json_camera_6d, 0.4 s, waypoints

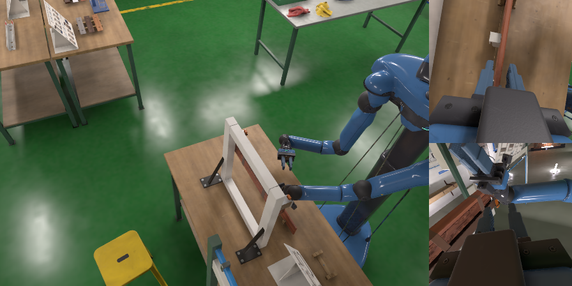R 405 135 1797, -10 68 -73, 99 10 -5, 28. L 340 269 1802, -25 11 96, 92 -30 27, 25. Base. Camera 2521, 3 -64 -77
{"right": {"position": [0.405, 0.135, 1.797], "rotation": [-0.041, 0.726, 0.686, 0.994, 0.101, -0.048], "gripper": 0.028}, "left": {"position": [0.340, 0.269, 1.802], "rotation": [-0.316, -0.948, 0.027, 0.916, -0.297, 0.271], "gripper": 0.025}, "base": [0.000, 0.000, 0.000]}

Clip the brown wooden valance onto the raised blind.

{"right": {"position": [0.405, 0.135, 1.797], "rotation": [-0.041, 0.726, 0.686, 0.994, 0.101, -0.048], "gripper": 0.028}, "left": {"position": [0.333, 0.277, 1.831], "rotation": [-0.316, -0.948, 0.027, 0.915, -0.297, 0.275], "gripper": 0.025}, "base": [0.000, 0.000, 0.000]}
